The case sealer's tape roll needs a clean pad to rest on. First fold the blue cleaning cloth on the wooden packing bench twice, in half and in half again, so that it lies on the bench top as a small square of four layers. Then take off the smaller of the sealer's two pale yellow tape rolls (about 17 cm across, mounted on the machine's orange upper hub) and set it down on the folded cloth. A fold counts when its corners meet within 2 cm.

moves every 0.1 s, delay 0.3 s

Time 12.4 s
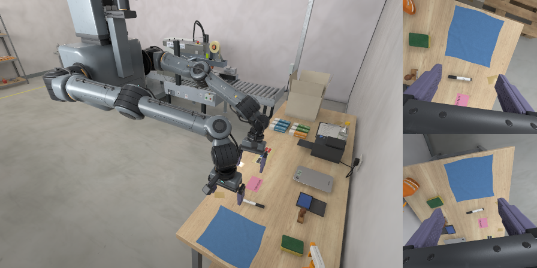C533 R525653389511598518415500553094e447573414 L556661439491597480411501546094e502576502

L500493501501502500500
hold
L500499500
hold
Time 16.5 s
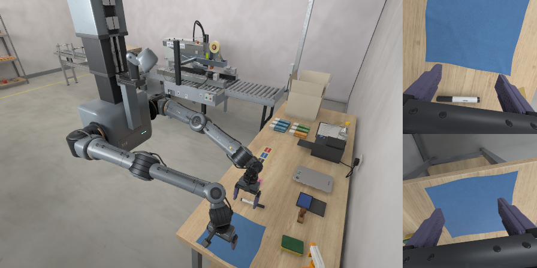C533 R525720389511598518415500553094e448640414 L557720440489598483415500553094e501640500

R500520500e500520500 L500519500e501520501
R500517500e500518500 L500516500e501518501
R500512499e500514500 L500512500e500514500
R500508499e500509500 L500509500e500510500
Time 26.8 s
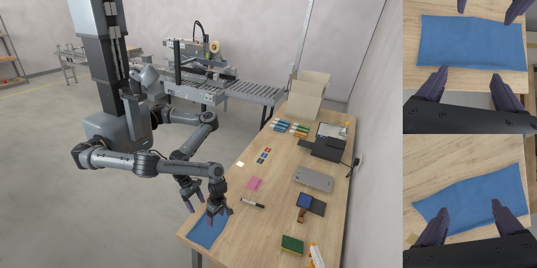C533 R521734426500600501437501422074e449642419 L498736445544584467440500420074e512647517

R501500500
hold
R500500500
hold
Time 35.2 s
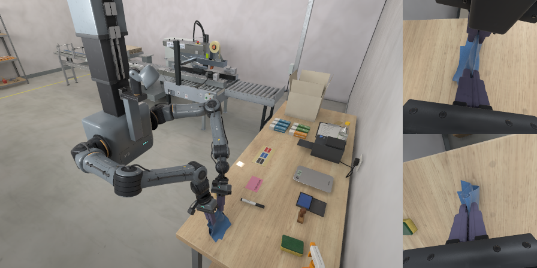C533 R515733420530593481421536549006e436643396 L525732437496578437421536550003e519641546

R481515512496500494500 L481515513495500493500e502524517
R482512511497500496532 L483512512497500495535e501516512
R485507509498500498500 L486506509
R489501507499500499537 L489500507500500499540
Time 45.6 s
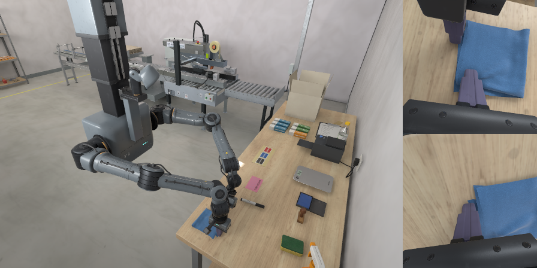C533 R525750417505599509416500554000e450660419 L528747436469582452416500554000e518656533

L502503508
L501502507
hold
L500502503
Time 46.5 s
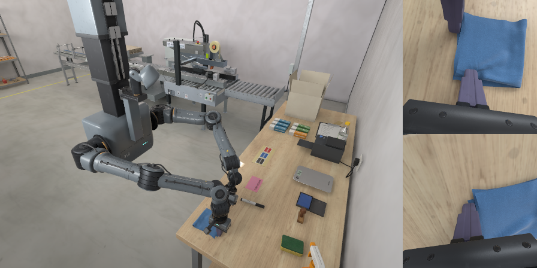C533 R525750417505599509416500554000e450660419 L529748441469583453416500554000e519655537

R494503501
R493503501
R494503501
R495503501
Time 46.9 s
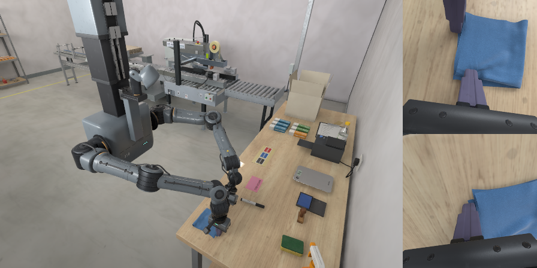C533 R525749417506599509416500554000e449659417 L529748441469583453416500554000e519655537

hold
hold
hold
L499498501
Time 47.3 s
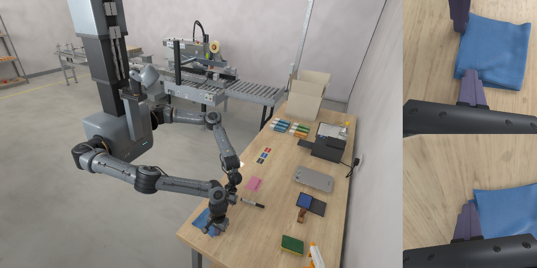C533 R523749417506599509416500554000e448658414 L529748441469583453416500554000e519655537

L498494501501499500500
R498504500 L495488500500495500500
L491485499500490500500
L484486498500482500500
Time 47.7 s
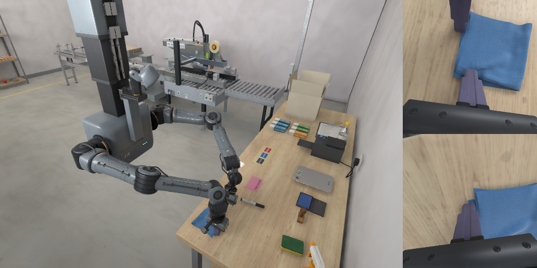C533 R523749417506599509416500554000e448658414 L529748441469583453416500554000e519655537

R498503500 L478488497500475500500
L475489498500471500500
L475490498500470500500
L475494495500469500500
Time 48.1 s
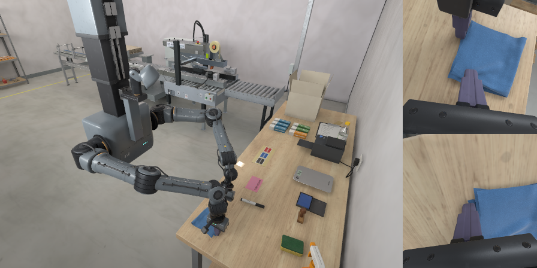C533 R523750417506599509416500554000e448658414 L525742441478583449408500540000e520653543

Re499502500 L476498492501468500500e498499480
L477502488501468500500
L478505485500469499500
L478508484500469499500
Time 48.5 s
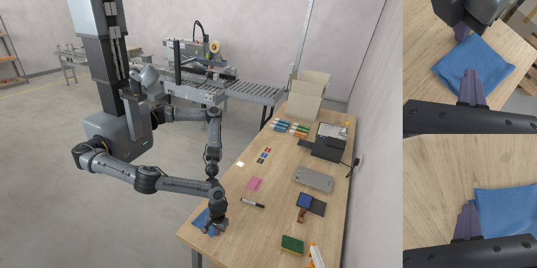C533 R523750417506599509416500554000e448658414 L514738439503583444400500495000e520654548

L479510485500468500500
L479509485500469500500
L480508487500472500500e468503442
L484506490500479500500e471494454
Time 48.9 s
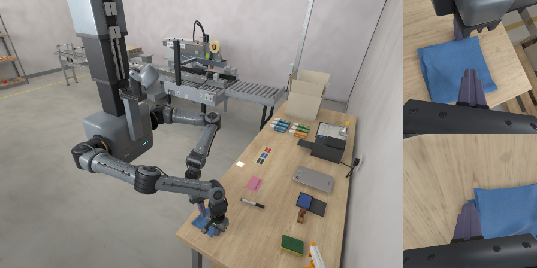C533 R523750417506599509416500554000e448658414 L506739434525583451411500455000e517656529

L490504494501486500500e478491468
R499504501 L496502498501493500500e488492483
hold
L500501501500499500500
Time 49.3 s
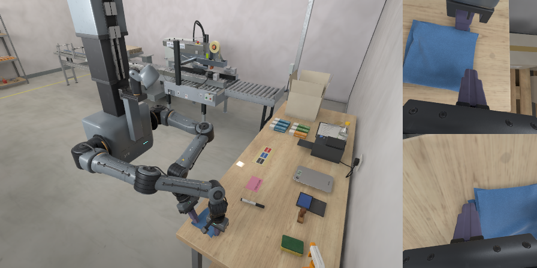C533 R523750417506599509416500554000e448658414 L496743427545583466440500420000e505658506

R499503500
hold
L500501500
L499505499
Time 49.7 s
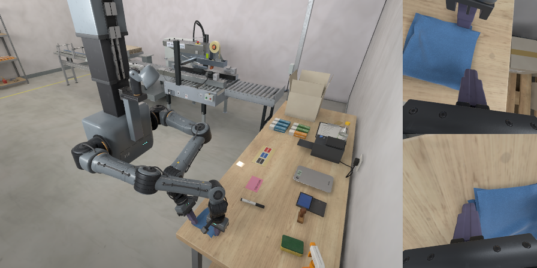C533 R523750417505599509416500554000e448658414 L495743427547583470446500416000e502656501

L498509498
L498510498
L499510500
L500507501
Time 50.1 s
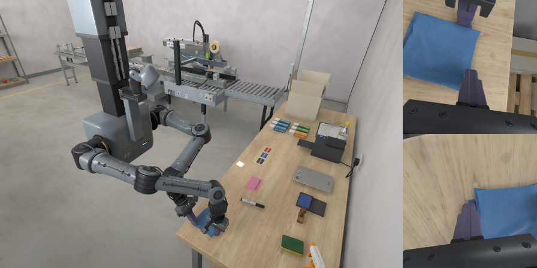C533 R523750417505599509416500554000e448658414 L495745426547583470446500416000e501656501

L500503500
hold
L501502500
L502502499
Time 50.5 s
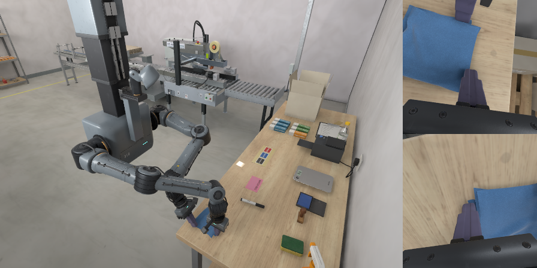C533 R523750417505599509416500554000e448658414 L495748426547583470446500416000e501659500

L503502498
L504503498
L505503498
L505502499
L504502499
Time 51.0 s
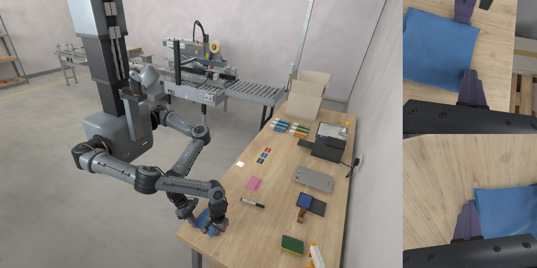C533 R523750417505599509416500554000e448658414 L496748425547583470446500416000e501659500

hold
hold
hold
R498499500 L500498501
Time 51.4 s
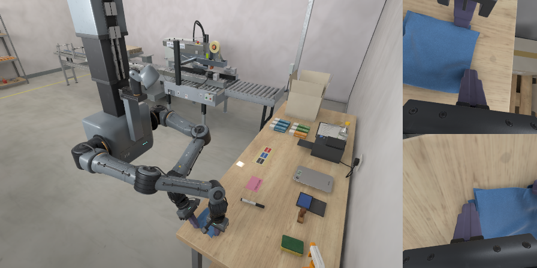C533 R523750417505599509416500554000e448658414 L497748424547583470446500416000e501659501

R498495500501500499500 L501493502500501500500
R498490498503500498500 L503486504500504500500
R497486497505500497500 L506482505500507500500
R495488497507500495500 L510485508499514500500
R493493498510500493500 L514490511499522500500
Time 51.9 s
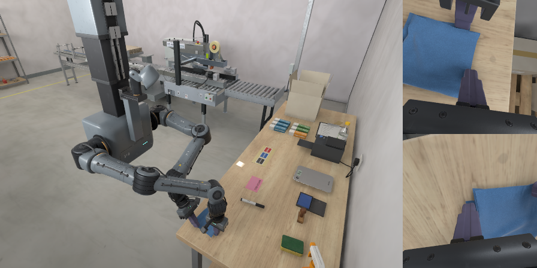C533 R522749417506599510416500554000e447658412 L497747425547583470446500416000e502658501

R491497499512500492500 L517494514499528500500
R490497499513500492500 L519495515499531500500e526489558
R490497498513500492500 L519495515498531499500e520491557
R491498498512500492500 L519496513498531500500e514494550
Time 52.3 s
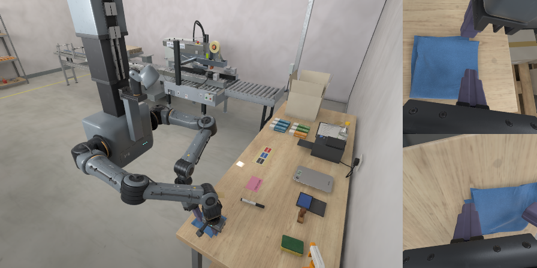C533 R520744416515596522416500554000e439656400 L503740429537583458425500434000e510652514

R490499499511500493500 L518499509499532500500e508496537
R492498500509500494500 L518498501498532500500
R493500502507500496500 L518501491498532500500
R495499505506500497500 L517502484498531500500
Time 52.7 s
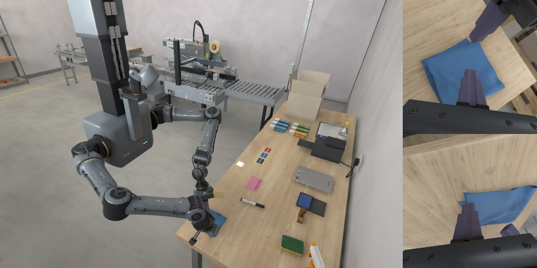C533 R515742415526588540416500554000e426660386 L511738435514582444403500475000e519648537

R495501505505500497500 L516504480498531501500
R495501505504500497500 L514505480499530501500
R496501505503500498500 L510506479499524500500
R498502505502500499500 L505506476499517500500
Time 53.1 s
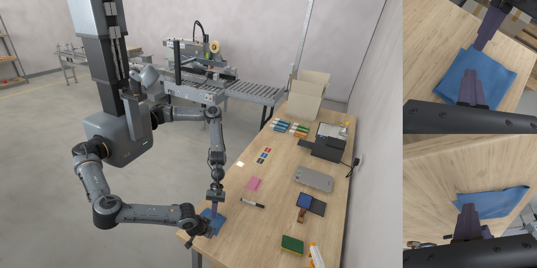C533 R512742417531582549416500554000e419664380 L519738431486580442403500523000e519648540

R501502504 L499507476499509501500
R501502503 L496507476500503500500
R501501503 L496506482
R501501502 L496504488
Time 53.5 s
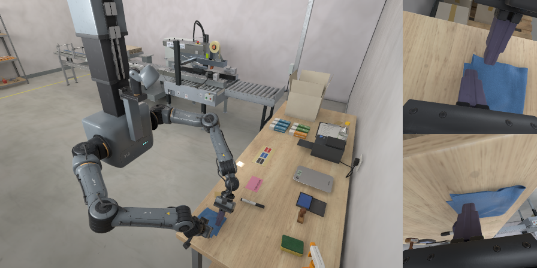C533 R511743419533579552416500554000e415667378 L523741421467579448415500553000e515652524

L499503494
L500501498
hold
hold
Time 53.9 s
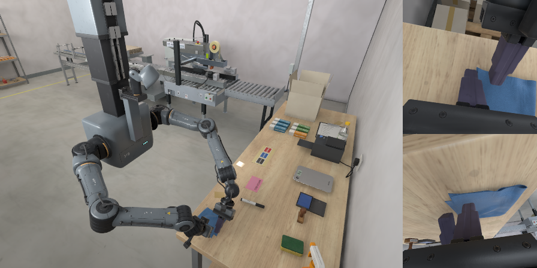C533 R512743420533579552416500554000e416667379 L521743414467579449416500554000e511656515

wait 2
R500504500 L500505500
R499508499 L499510499
R499510499e501501501 L499511499
R500509499 L499509500
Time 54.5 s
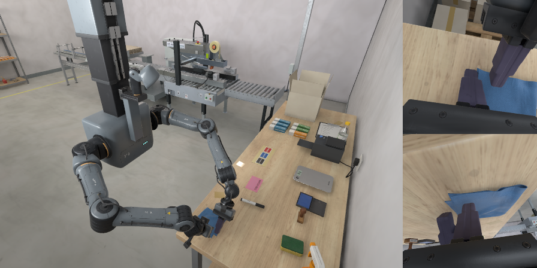C533 R512743420533579552416500554000e416667379 L521743413467579449416500554000e510656514

R501506500 L500507500
R500504501 L501504500
L500504501
R500503500500500500500 L500504502500500500500
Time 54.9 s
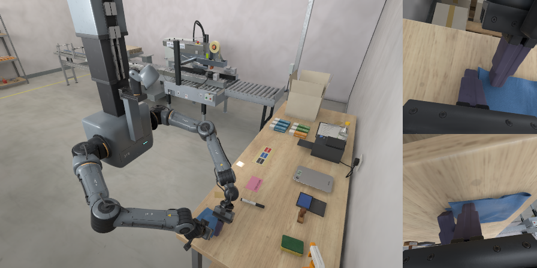C533 R512747419533579552416500554000e416668379 L521748413467579448416500554000e509659513

R502503500
R504503501
R505503501
R505503501
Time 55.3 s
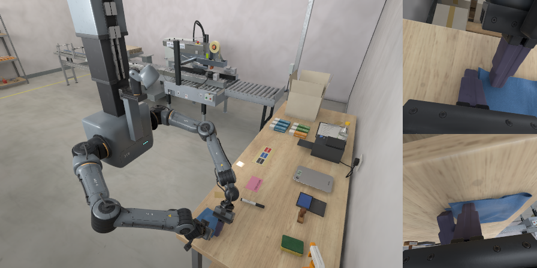C533 R512747419533579552416500554000e416668380 L521748413466579448416500554000e509660513

R505503501
R504503501
R502503501
hold
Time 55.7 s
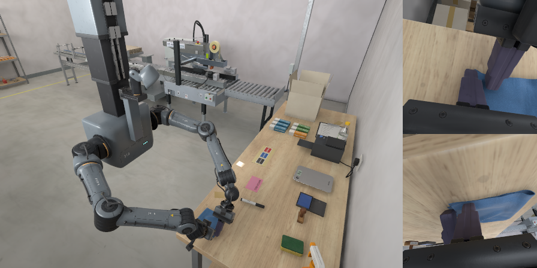C533 R514747419533579552416500554000e419669381 L521748413466578448416500554000e510660513

hold
R499500500 L499500501
R499496501 L500496502
R500489502498500501500 L501490504
R501483503495500503500 L504484507501500499500
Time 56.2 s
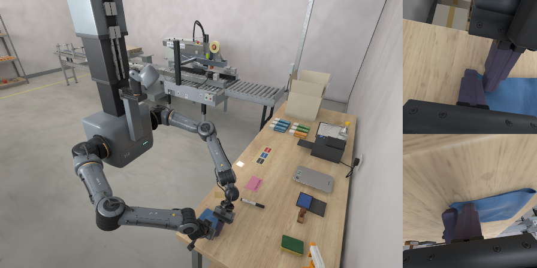C533 R515747419533579552416500554000e420669382 L521748413466578448416500554000e510660513

R502482506490500506500 L508482517502500499500
R501484509485500510500 L512483527503500499500
R501486512482500512500 L513486533503500498500
R501487511481500512500 L513488533503500498500
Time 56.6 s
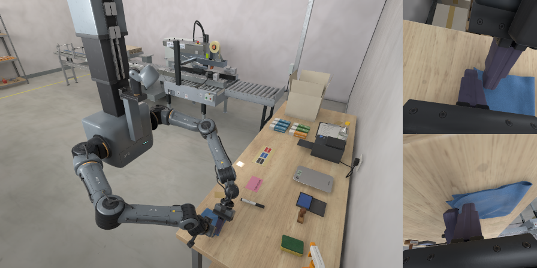C533 R515743420531581549416500554000e421665382 L521744415467579449416500554000e511656515

R500490507485500510500 L510491526503500499500
R500493504490500507500 L507494516
R499497501495500504500 L503497507
hold
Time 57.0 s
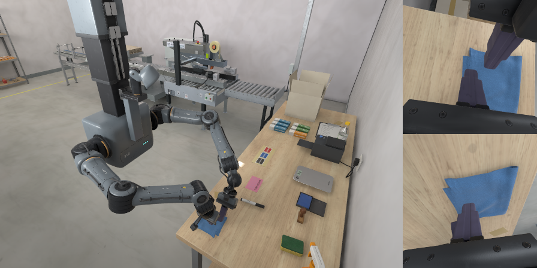C533 R516737424519593530416500554000e432654391 L526738426469582452416500554000e515647526

hold
L499500499500500499500
hold
L500500500
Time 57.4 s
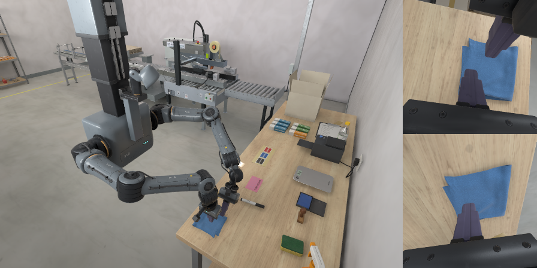C533 R515735426511598517416500554000e437650397 L529735433469583453416499554000e516645529

hold
hold
R501501498498496500510 L500501501499500501510
R502503495497491501520 L499501501497500502519
R503506492496484502500 L499501502495500504500
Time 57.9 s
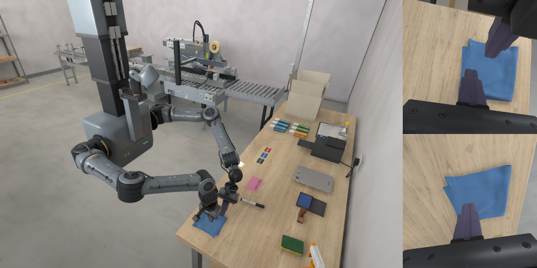C533 R515735426511598518416500554000e437650397 L528735432470583453416500554000e516645529

R504508489494478503530e516493523 L498500503493500505528
R505508487492474503500 L498500504492500505500
R505508486492472503515 L498501504492500505508
R505509486492473503500 L497502504492500506500
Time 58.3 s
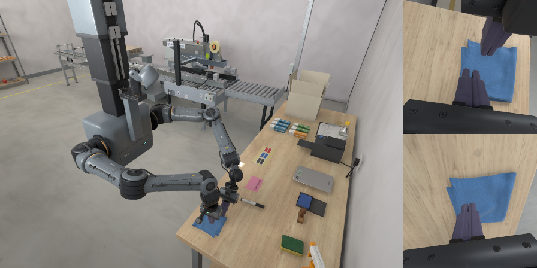C533 R516736424507599515409501542007e440650401 L528736433468580450416500554012e517647532

R505509486492475503500 L496501503492500505500
R504512489494480503500 L495502502494501504500
R504514492496486502500 L493503501496501503500
R503515495498492501500 L492504499497500502500
